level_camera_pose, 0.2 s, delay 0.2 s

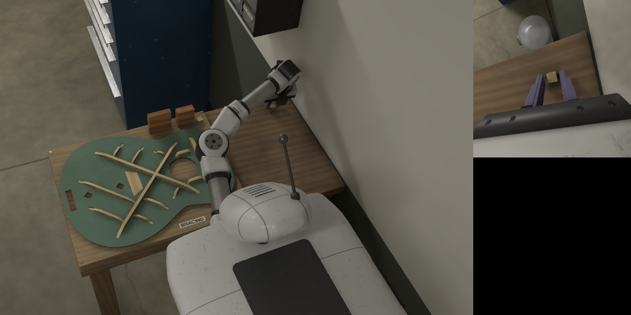R 228 1401 1352, -9 95 29, 96 0 30, 29. Base. Camera 1404, 6 78 62, 100 -7 0
R557850588491595529596500530029 B500500500

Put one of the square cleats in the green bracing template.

R557851588
